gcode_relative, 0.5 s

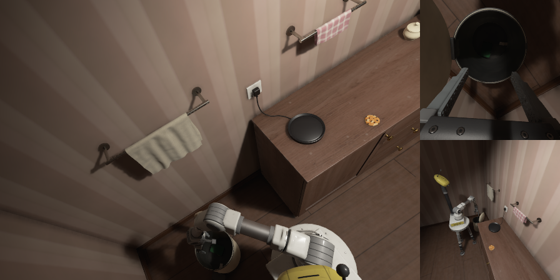R 374 392 499, 0 0 -100, -72 69 0, 80. Camera -9 171 1973, 55 -8 -83, -48 -85 -23

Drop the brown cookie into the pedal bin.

G91 G1 X4.8 Y-27.9 Z118.4 A-0.1 B-1.0 C-9.8 S80.0
